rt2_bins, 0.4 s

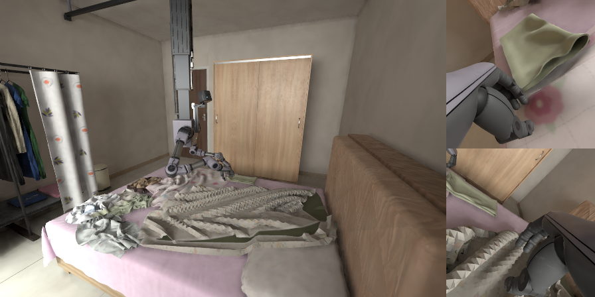R 413 -278 731, 27 12 -95, 64 72 27, 50, tips 15 14 124, 23 79 125, 5 79 125, -14 79 122, -35 80 109. L 387 379 522, 0 0 -100, -95 30 0, 26, tips 15 -25 124, 22 -67 125, 5 -67 125, -13 -67 122, -33 -69 110. Base. Camera 451 -1769 1380, -5 97 -25, 100 5 1

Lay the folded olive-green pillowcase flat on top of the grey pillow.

0 133 137 117 115 128 160 122 128 128 128 128 128 128 128 128 128 128 128 128 128 128 128 123 131 113 129 129 126 203 128 125 127 128 131 128 128 129 128 128 131 127 128 131 128 128 128 128
